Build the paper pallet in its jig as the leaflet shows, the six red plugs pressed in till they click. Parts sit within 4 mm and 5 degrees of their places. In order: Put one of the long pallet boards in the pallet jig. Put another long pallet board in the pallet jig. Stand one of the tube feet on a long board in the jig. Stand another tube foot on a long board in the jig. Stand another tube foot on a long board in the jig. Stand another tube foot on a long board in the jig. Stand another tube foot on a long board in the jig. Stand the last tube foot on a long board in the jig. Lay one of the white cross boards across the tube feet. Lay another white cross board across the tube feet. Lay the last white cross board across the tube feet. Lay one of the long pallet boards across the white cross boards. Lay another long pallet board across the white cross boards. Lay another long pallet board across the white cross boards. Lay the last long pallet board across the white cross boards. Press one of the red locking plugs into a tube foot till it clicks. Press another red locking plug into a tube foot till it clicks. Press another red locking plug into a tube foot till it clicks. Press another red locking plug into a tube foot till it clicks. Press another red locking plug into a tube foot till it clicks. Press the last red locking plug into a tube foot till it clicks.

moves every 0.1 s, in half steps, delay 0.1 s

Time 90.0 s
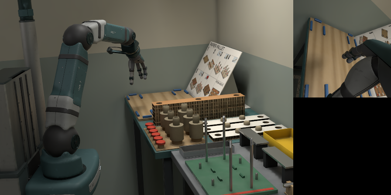C515 R484601713500600500541500591096t515488623i521606624m504606625e440540604

hold
R500498500
R500494500e500494500
R500486500e500486500
R501478498e500476500
R501472498e500470500
R500466500e500464500
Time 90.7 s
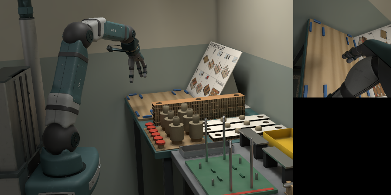C515 R484598713500600500541500591096t515488623i521606624m504606625e440537604

R498460499e500460500
R498454499e500458500
R500448500e500458500
R500448500e500458500
R500454500e500458500
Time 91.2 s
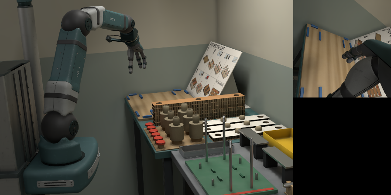C515 R484585713499600500541500591096t515488623i521606624m504606625e440525604

R500458500e500458500
R500458500e500458500
R500458500e500458500
R500456500e500458500
R501458498e500458500
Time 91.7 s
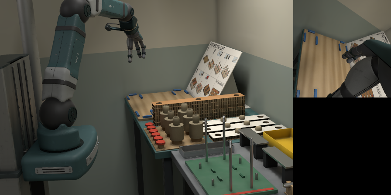C515 R484574713499600500541500591096t515488623i521606624m504606625e440514604

R501458498e500458500
R500458500e500458500
R500458500e500458500
R500460500e500458500
R500456500e500458500
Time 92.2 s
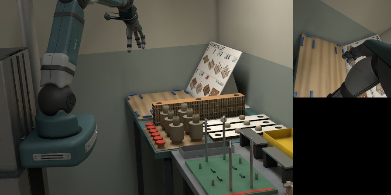C515 R484563713500600500541500591096t515488623i521606624m504606625e440503604

R500456500e500458500
R500458500e500458500
R500460500e500458500
R501458498e500456500
R501454498e500456500
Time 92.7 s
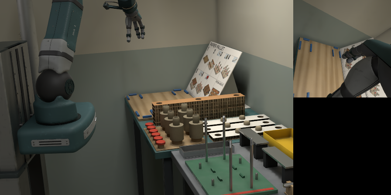C515 R484553713500600500541500591096t515488623i521606624m504606625e440494604

R500456500e500456500
R500458500e500456500
R498456499e500456500
R498456499e500456500
R500454500e500456500
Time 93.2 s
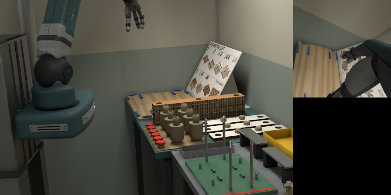C515 R484541713499600500541500591096t515488623i521606624m504606625e440480604

R500454500e500456500
R500456500e500456500
R501458498e500456500
R501458498e500456500
R500454500e500456500
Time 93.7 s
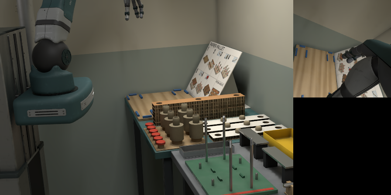C515 R484530713500600500541500591096t515488623i521606624m504606625e440471604

R500456500e500456500
R500456500e500456500
R500458500e500456500
R500456500e500456500
R498456499e500456500
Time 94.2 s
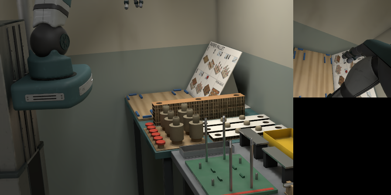C515 R484518713500600500541500591096t515488623i521606624m504606625e440457604

R499454497e500456500
R501456498e500456500
R500460500e500456500
R500468500e502456501
R500476500e500466500
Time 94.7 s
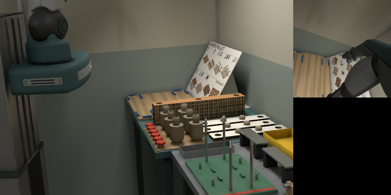C515 R484508713500600500541500591096t515488623i521606624m504606625e440448604

R501482498e500478500
R501488498e500490500
hold
hold
hold
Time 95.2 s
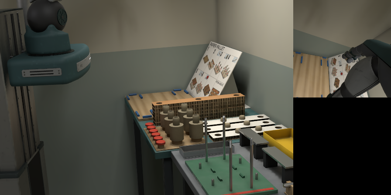C515 R484504713500600500541500591096t515488623i521606624m504606625e441443604

R517502489498502499500
R540508477497504498500
R573516458495506497500
R601524442491508495500
R619530422490510494500
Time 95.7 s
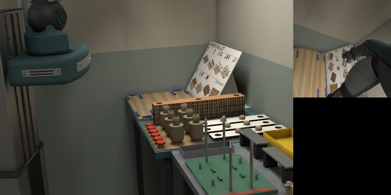C515 R494506707501600497544502590096t515488623i521606624m504606625e443443604

R628536406488512493500
R631538392488512493500
R627538383487512495500
R619538376487512495500
R611538370486512497500
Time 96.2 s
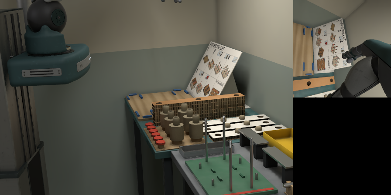C515 R529517678505599485554510583096t515488623i521606624m504606625e453444598

R600536365488512498500
R593534362487512499500
R586532358487512499500
R580532352487510499500
R569534346487510499500
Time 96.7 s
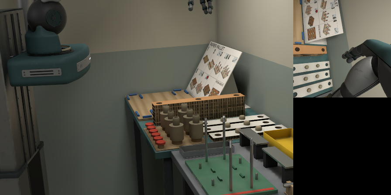C515 R549525647504597474562518576096t515488623i521606624m504606625e460444592

R559534340487512502500
R549536337487512502500
R545536337487510502500
R533536338488510505500
R522536341490510506500
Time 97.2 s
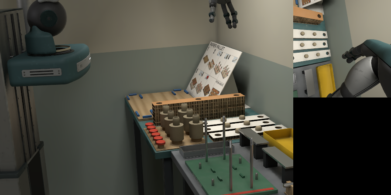C515 R563535604498593463569528566096t515488623i521606624m504606625e467445580

R510536341490510506500
R500534340490510506500
R489532343491510504500
R481534345492510507500
R475534347492510507500
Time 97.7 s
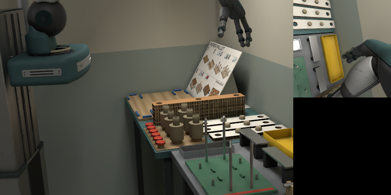C515 R562544568490590457573536558096t515488623i521606624m504606625e469446571

R469536346493510508500
R459534347493510508500
R450534351493510508500
R440534357495510509500
R434534363495510509500
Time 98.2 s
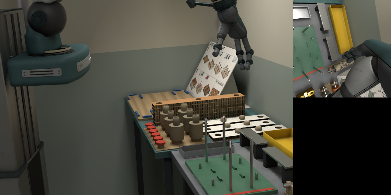C515 R550553527478586454575545548096t515488623i521606624m504606625e470448556

R429534369497508510500
R422532377497508510500
R414532384498510508500
R405530390498510508500
R400528396500510509500
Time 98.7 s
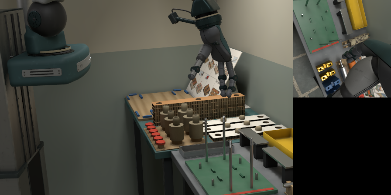C515 R529562497468583454575552541096t515488623i521606624m504606625e467449543

R396528403500508509500
R390530409501508507500
R384530417502510508500
R380530427502510508500
R379532433502508508500
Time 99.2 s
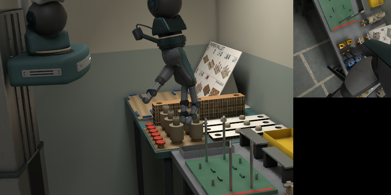C515 R501570475458581458574557535096t515488623i521606624m504606625e459450532

R378532439503508506500
R379530446503510506500
R376528456505510507500
R377524466506508506500
R388520475504506505500
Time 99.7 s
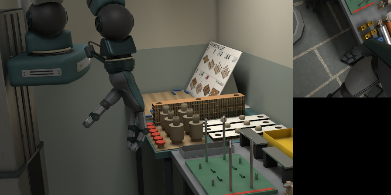C515 R470577463450579465573560532096t515488623i521606624m504606625e449452521

R407516483503506504500
R435512489503506502500
R459510496
R480506498
hold
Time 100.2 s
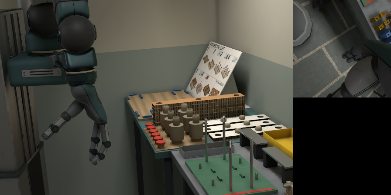C515 R454580461448579469573561531096t515488623i521606624m504606625e443453518

hold
hold
Rt506513501i500498500m500485500
Ri501487504m500478501
Rt505513501i502478504m499482502
Ri503478503m500479497
